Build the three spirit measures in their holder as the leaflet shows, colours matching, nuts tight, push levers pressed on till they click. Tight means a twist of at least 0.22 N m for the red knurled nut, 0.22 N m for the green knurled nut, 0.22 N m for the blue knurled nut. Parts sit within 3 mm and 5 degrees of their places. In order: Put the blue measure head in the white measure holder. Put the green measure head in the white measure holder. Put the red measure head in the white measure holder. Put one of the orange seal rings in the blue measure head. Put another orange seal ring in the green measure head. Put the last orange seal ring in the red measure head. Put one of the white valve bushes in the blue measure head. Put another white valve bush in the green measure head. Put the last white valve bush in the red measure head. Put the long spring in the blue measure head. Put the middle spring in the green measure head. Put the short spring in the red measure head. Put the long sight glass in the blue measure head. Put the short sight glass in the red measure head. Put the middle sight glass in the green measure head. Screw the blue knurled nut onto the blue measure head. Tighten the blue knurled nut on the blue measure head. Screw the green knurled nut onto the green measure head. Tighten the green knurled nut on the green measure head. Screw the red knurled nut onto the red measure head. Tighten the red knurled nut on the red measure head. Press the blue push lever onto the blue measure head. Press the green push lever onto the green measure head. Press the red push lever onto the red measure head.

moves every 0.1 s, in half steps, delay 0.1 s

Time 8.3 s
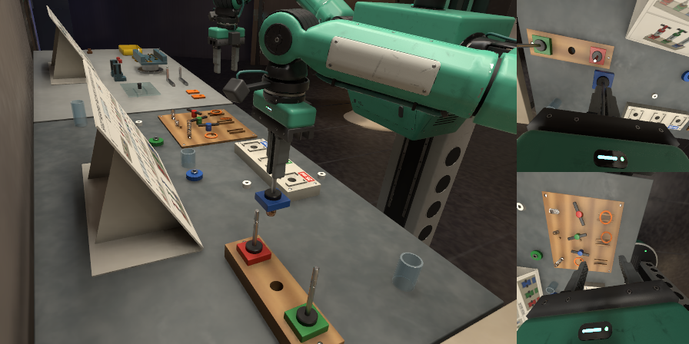C529 R477570545500600500571500570060e522493623 L510574386500600499452501588007e594527343

L497502632
L494502636
L492504635
L490504632
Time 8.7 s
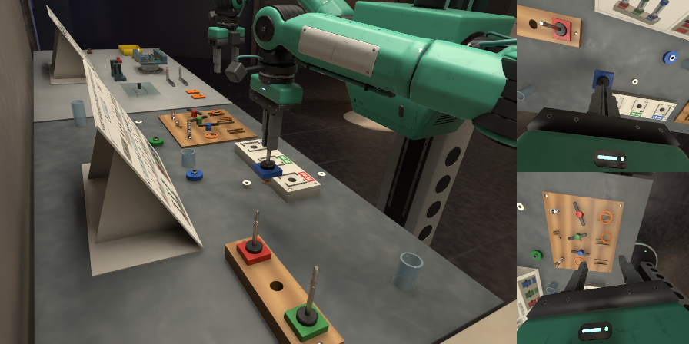C529 R477570545500600500571500570060e522492623 L508574415500600499452501588007e579526350

L489502630e416494566
L494502631e417490575
L499500631e421494579
L498500629e426496583
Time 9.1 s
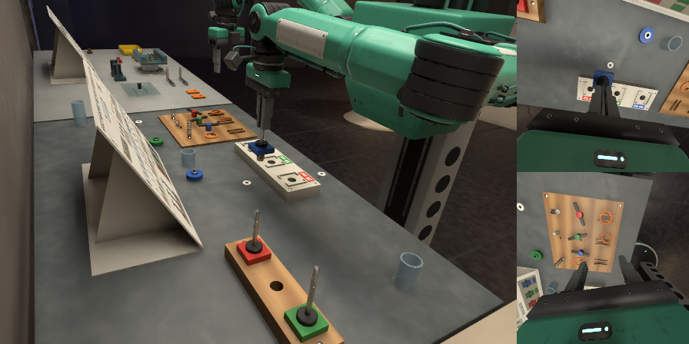C529 R476571545500600500571500570060e522492623 L506576443500600499452501588007e560525365

L494500631e428492594
L492500632
L491504626
L494522604
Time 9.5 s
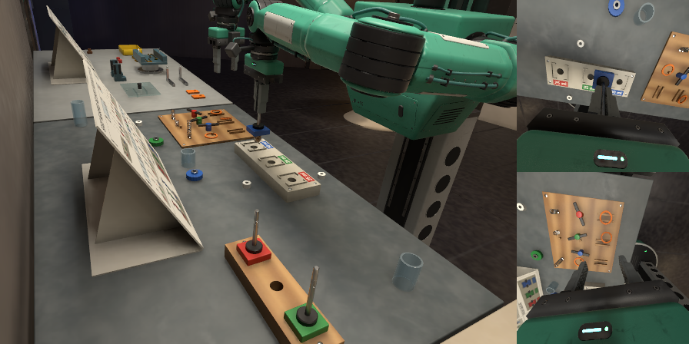C529 R476571545500600500571500570060e522492623 L504576471500600499452501588007e545523385

L498542575
L499548538
L502538511
L502520499
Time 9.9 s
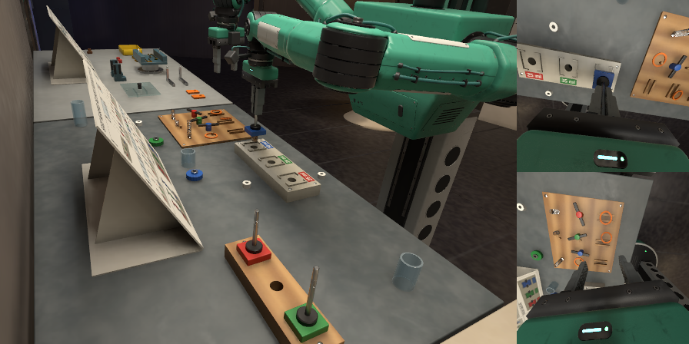C529 R476571545500600500571500570060e522492623 L502585485500600499452500588007e537527399

L502504499
hold
hold
hold
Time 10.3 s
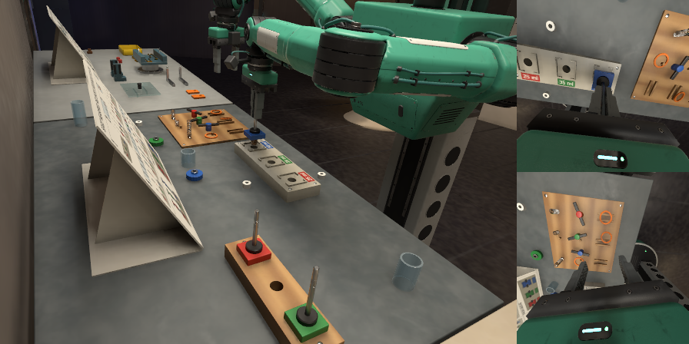C529 R477571545500600500571500570060e522492623 L502586485500600500452500588007e537528399

L503498498
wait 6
L503498498
hold
hold
hold
hold
L503502498
L503506498
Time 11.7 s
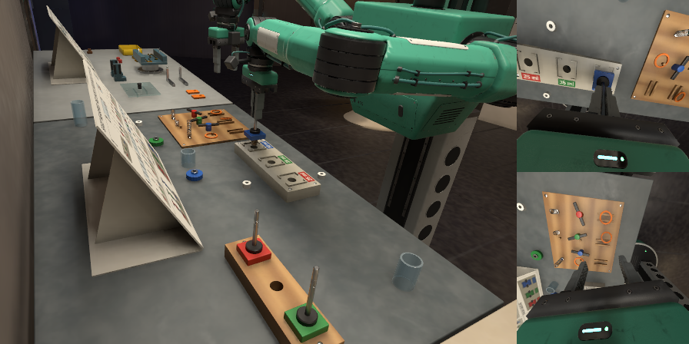C529 R477571545500600500571500570060e522492623 L503586485500600500452500588007e537528399

L503508498
L502508499
L503510501502500499500
L503510501504500500500
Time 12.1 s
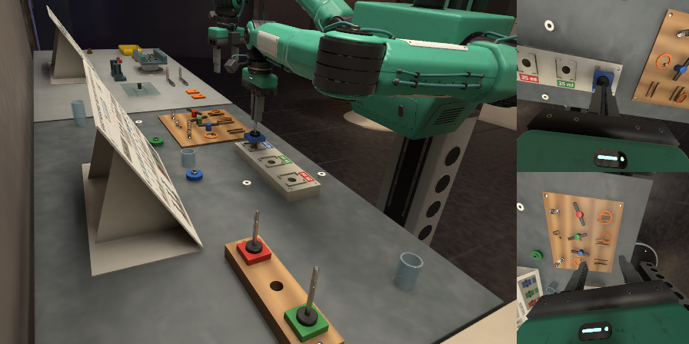C529 R477570545500600500571500570060e522492623 L503589485500600500452500588007e537530398

L502510499506500499500
L501508497508500498500
L502508496508500498500
L502508496508500498500
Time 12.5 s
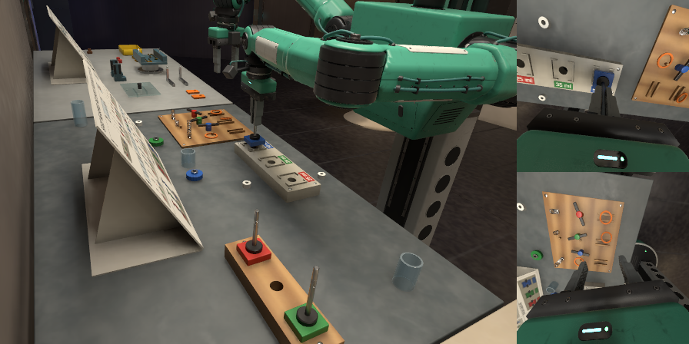C529 R477570545500600500571500570060e522492623 L502591485501600504452497588007e538532397

L502508496506500499500
L503506498
L502504496
L500502493
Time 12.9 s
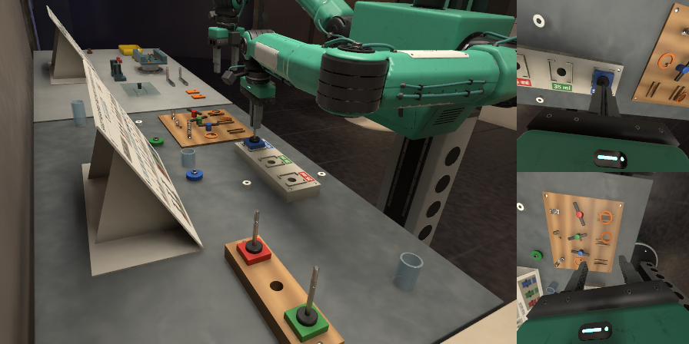C529 R477570545500600500571500570060e522492623 L502593484502600508452494588007e538535394

L498500489
L498500489
hold
L500502493495500503500
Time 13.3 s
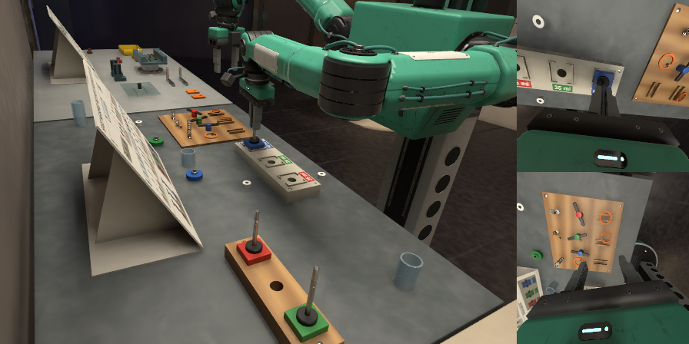C529 R477570545500600500571500570060e522492623 L502593483503600510453493588007e539536393

L500504496490500503500
L502506499489500504500
L503504501489500504500
L504504502489500504500
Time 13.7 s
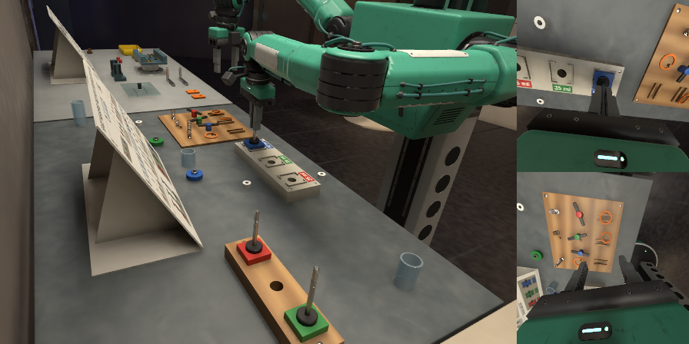C529 R477570545500600500571500570060e522492623 L502594484501600505453496588007e538535395

L505504504490500503500
L504504502
hold
hold
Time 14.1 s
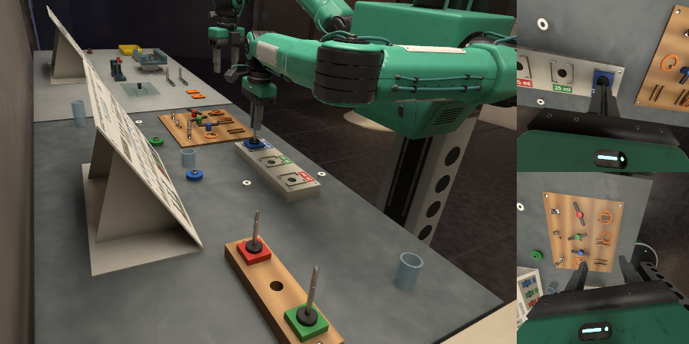C529 R477570545500600500571500570060e522492622 L502594485499600500453500588007e537533398

L502498499
hold
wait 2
L504498500498500501516
hold
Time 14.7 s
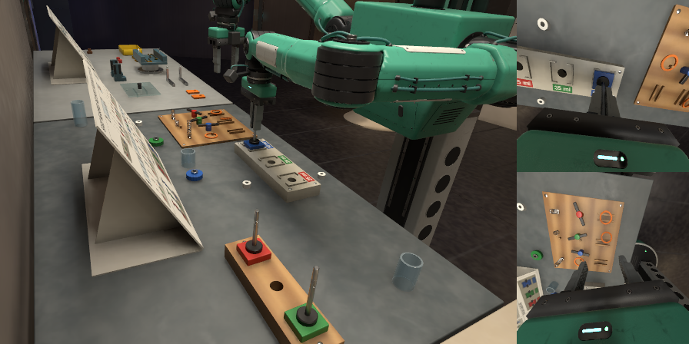C529 R477570545500600500571500570060e522492623 L502594485500600500453500588007e537533398

L502498499
hold
hold
hold
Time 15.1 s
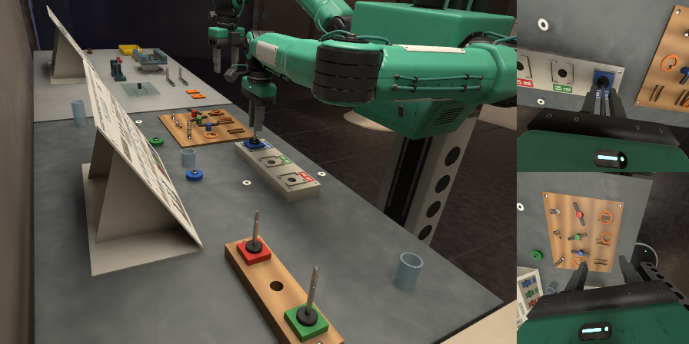C529 R477570545500600500571500570060e522492623 L502594485499600499453500588023e537533398

L504480500502500499500
L503458498
L502428499
L502406499
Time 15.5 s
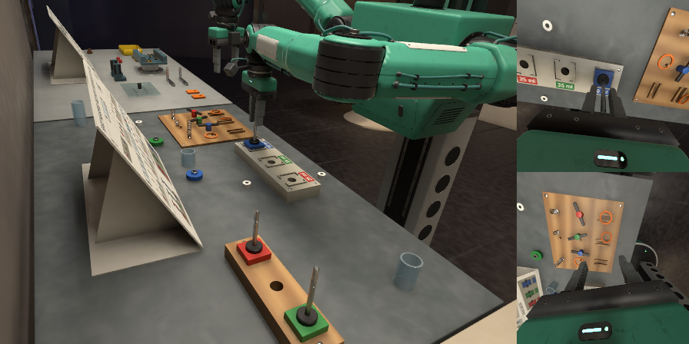C529 R476571545500600500571500570060e522492623 L503589484500600500453500588023e537531398

L501390497
L500388488500500500508
L506400466
L510424438
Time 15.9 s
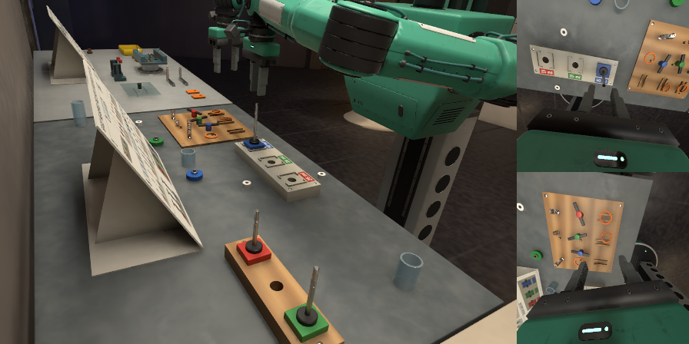C529 R477571545500600500571500570060e522492623 L502566483500600500453500588031e538520398

L515462407
L517496383
L519512368
L521514367
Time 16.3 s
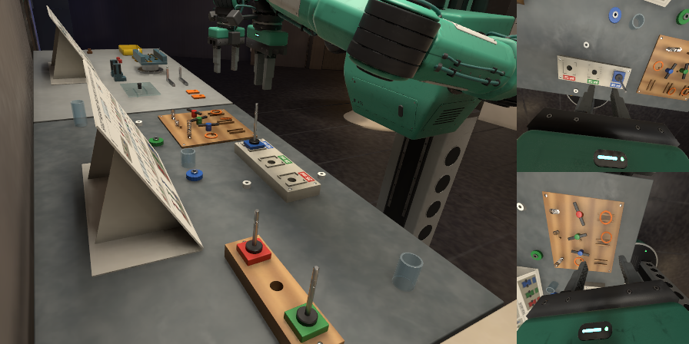C529 R477570545500600500571500570060e522492623 L505560462500600500453499588031e547516383

L521514371
L523516375
L522516373e583518421
L521514371e585516428
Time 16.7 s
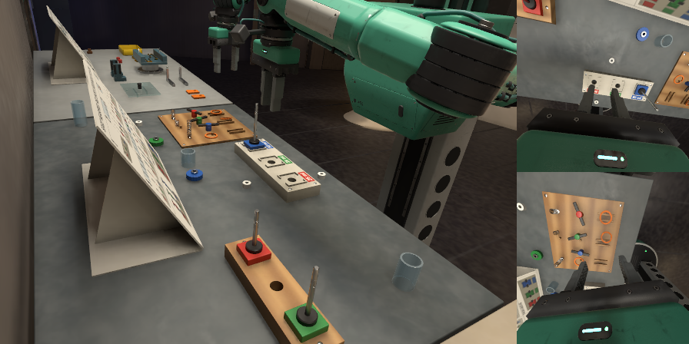C529 R477571545500600500571500570060e522492623 L509564435500600500453499588031e563522363

L518512373e581516440
L518516373e581518448
L519518370
L520520369
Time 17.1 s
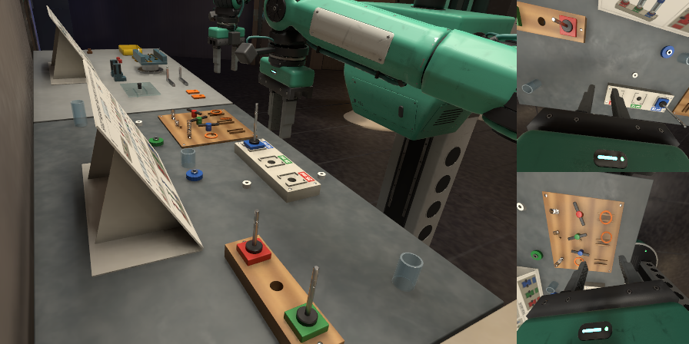C529 R477571545500600500571500570060e522493623 L513567408500600501453499588031e581525349

L519520368
L519522368
L517518369
L516516367e563506481
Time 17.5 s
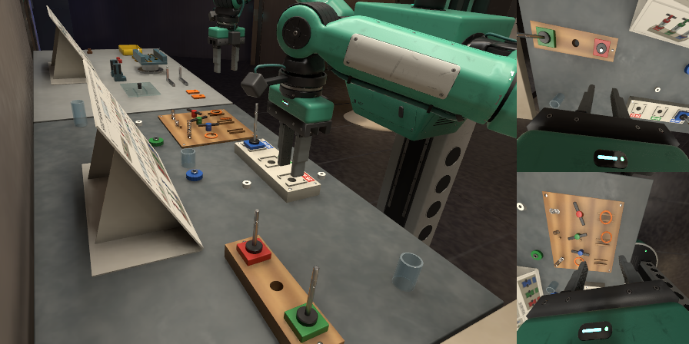C529 R477570544500600500571500570060e522493623 L517572379500600501453499588031e599530341

L516516370
L514514375498498501500
L517516383
L516512393
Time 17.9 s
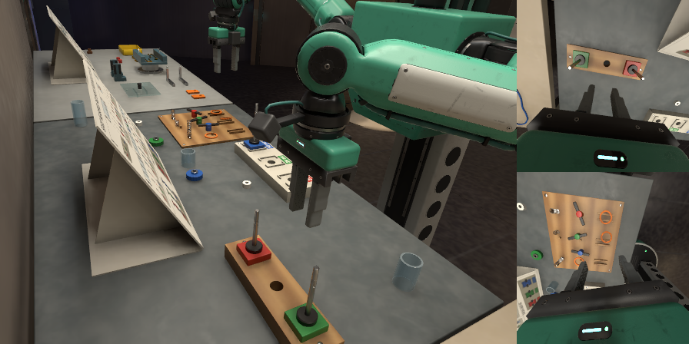C529 R477570544500600500571500570060e522492623 L520575352500600501452499588031e610532338

L511510421
L508504451
L504500479
hold
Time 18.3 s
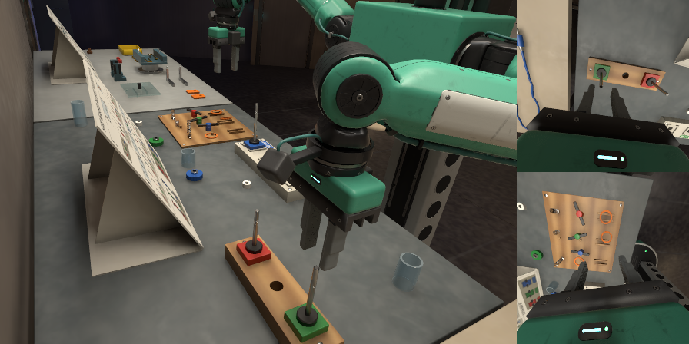C529 R477570544500600500571500570060e522492623 L522577337500600501452499588031e615533337

hold
hold
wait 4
L502498503
hold
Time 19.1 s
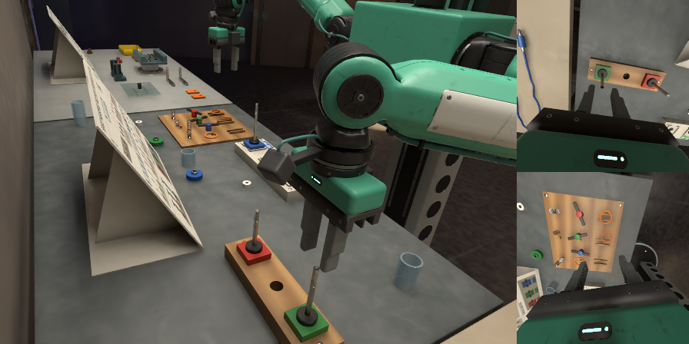C529 R477570544500600500571500570060e522492623 L522577337500600500452500588031e615533337

hold
hold
L502512499
L502526499
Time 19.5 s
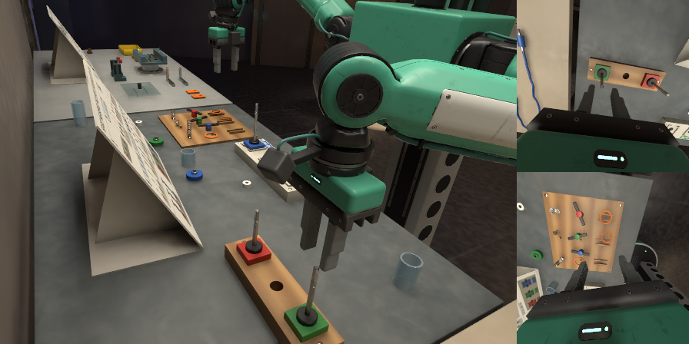C529 R477570544500600500571500570060e522492623 L522577337500600500452500588031e615533337

L502538496
L503542498500502500500
L503546501
L502542503
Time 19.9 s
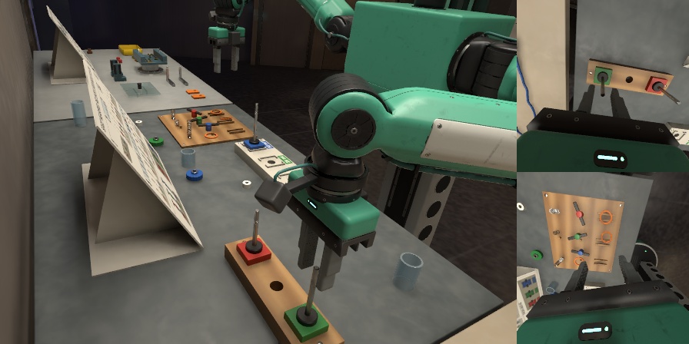C529 R477570544500600500571500570060e522492623 L522586337500600500453500588031e615536337

L502536503
L503528501
L503516498
L502504499
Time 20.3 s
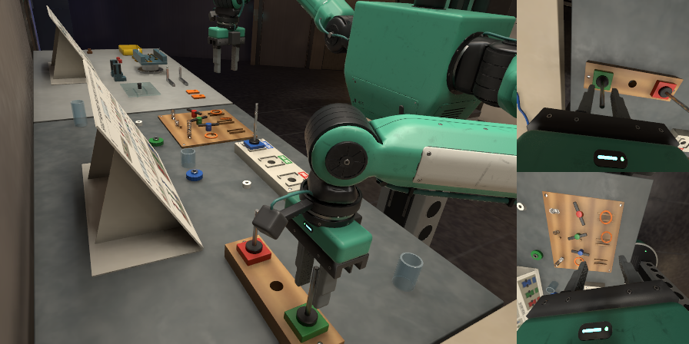C529 R477570544500600500571500570060e522492623 L522594337500600500453500588031e615539337

hold
L501496502500500500483
hold
hold
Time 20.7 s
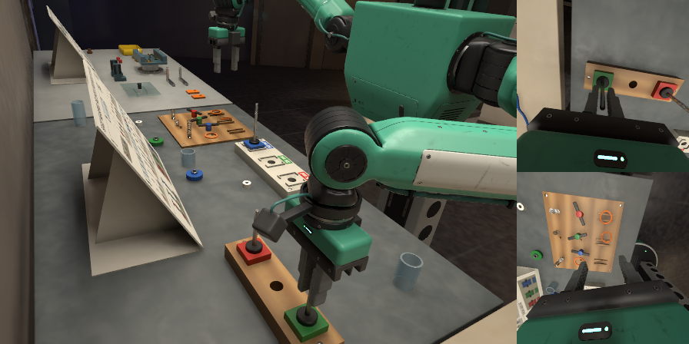C529 R477570544500600500571500570060e522492623 L522594337500600500453500588014e616539337

hold
L503498501500500500486
hold
hold
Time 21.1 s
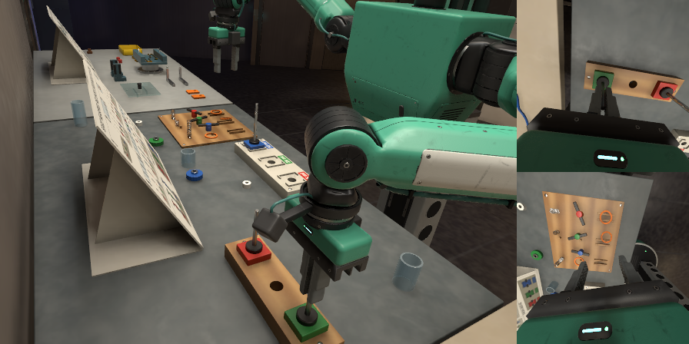C529 R477570544500600500571500570060e522492623 L522594337500600500453500588007e615539337

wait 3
L503480501e500488500
L503458501e497478499
L502430503
L502414511
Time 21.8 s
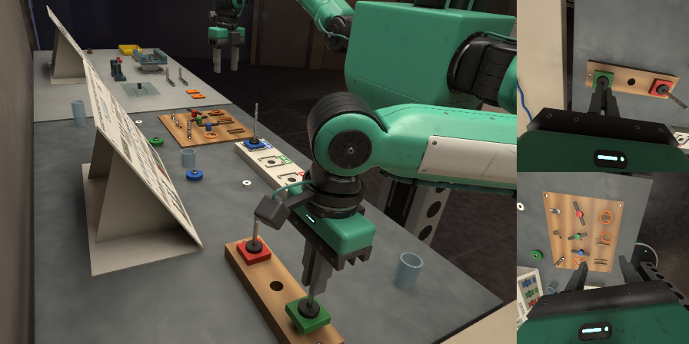C529 R477571544500600500571500570060e522492623 L522588337500600500453500588007e616537337

L500414535
L499432566
L495460598
L493488621
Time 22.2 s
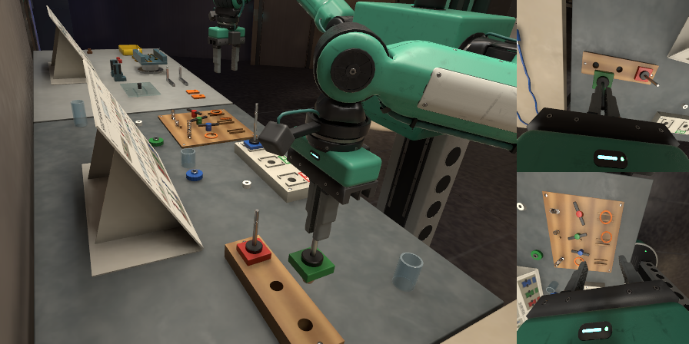C529 R477570544500600500571500570060e522492623 L522572346500600500453500588007e614532337

L494502631
L496504630e457498509
L498506629e452492512
L496506630
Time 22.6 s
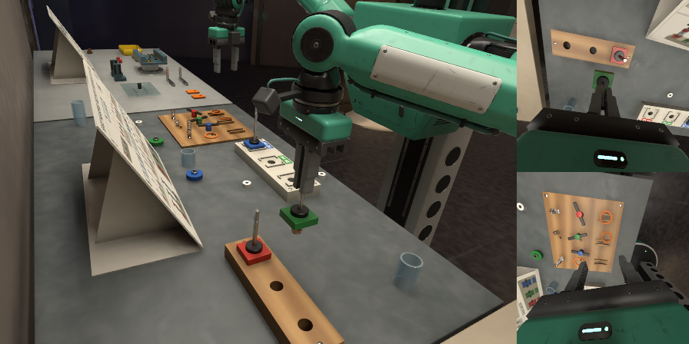C529 R477570544500600500571500570060e522492623 L520573373500600500453500588007e607531339

L493506634
L493504634
L493506630
L495506629
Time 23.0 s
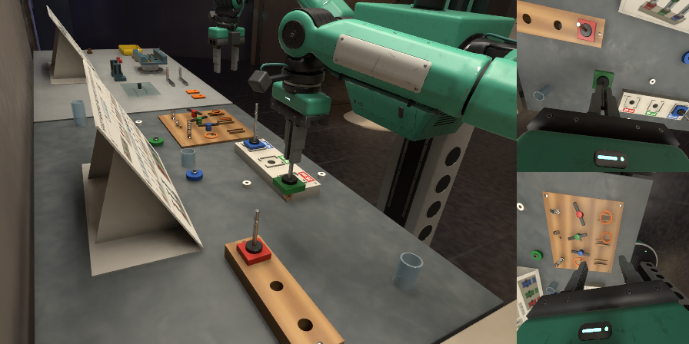C529 R476570545500600500571500570060e523493623 L518574401500600500453500588007e593530343

L496504630
L497504628e412490555
L496504630
L495504633
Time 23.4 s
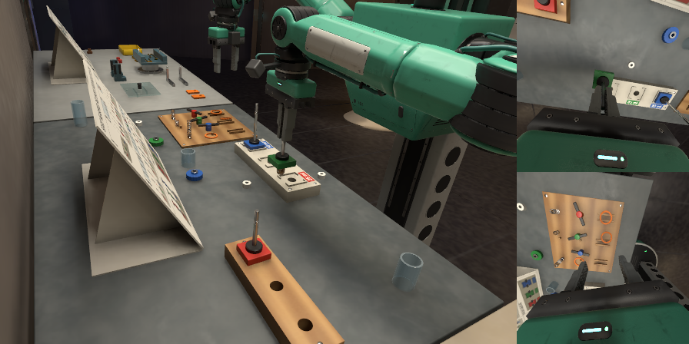C529 R476570545500600500571500570060e522493623 L517575429500600500453500588007e574529353

L494504631
L495508624
L496526600
L500544570
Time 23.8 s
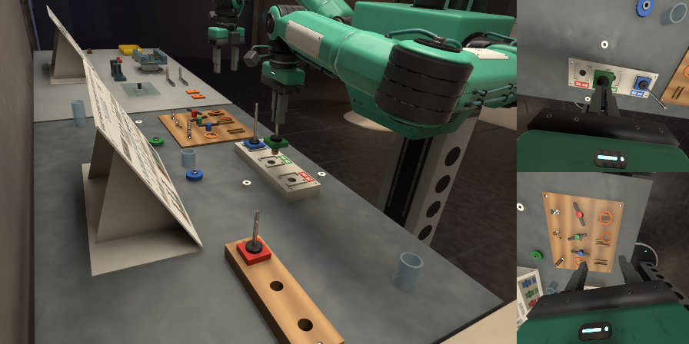C529 R476571545500600500571500570060e522492623 L515578456500600500453501588007e555528370

L501546532
L502536511501498502500
L502518499
hold
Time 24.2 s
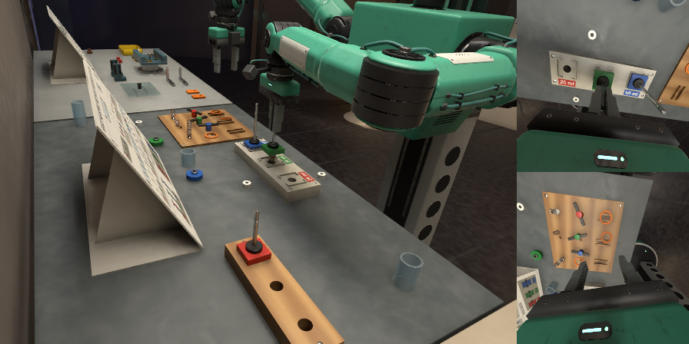C529 R477570544500600500571500570060e522492623 L514586463500600500452500588007e549533377

hold
L503498501
hold
hold
hold
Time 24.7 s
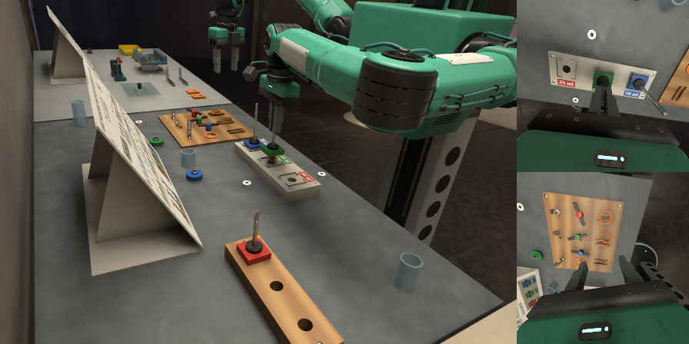C529 R477571545500600500571500570060e522492623 L514587463500600500452500588007e549533377

hold
hold
L502498496
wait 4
L502500499
L502504496
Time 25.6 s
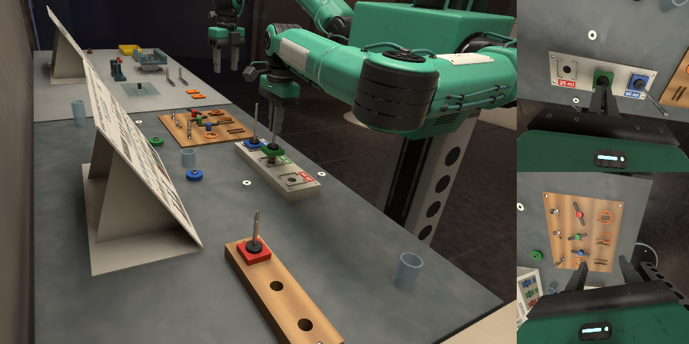C529 R477571545500600500571500570060e522492623 L514587462500600500452500588007e549533376

L502506496
L502508499
L503508501503500501500
L503510501506500499500
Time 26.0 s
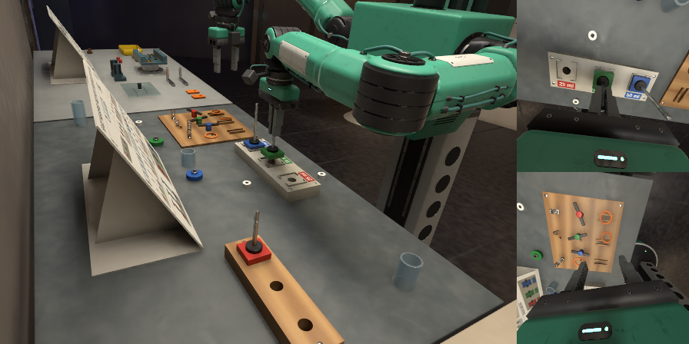C529 R477570545500600500571500570060e522492623 L514589462500600500452500588007e549534376

L503508498508500498500
L502508496510500497500
L502508496508500498500
L502510496506500499500
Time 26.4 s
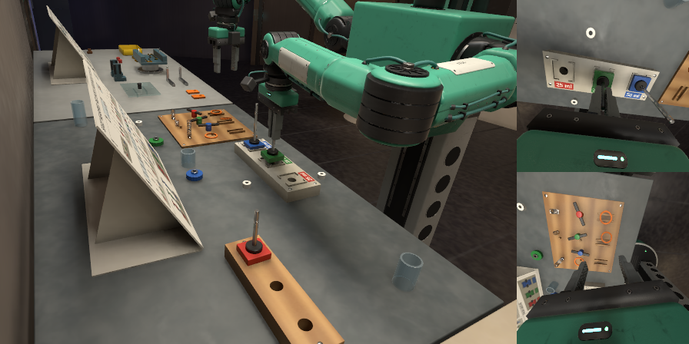C529 R477570545500600500571500570060e522492623 L514591462502600506452495588007e551538374

L501508497
L500504496
L499500491
L501498490
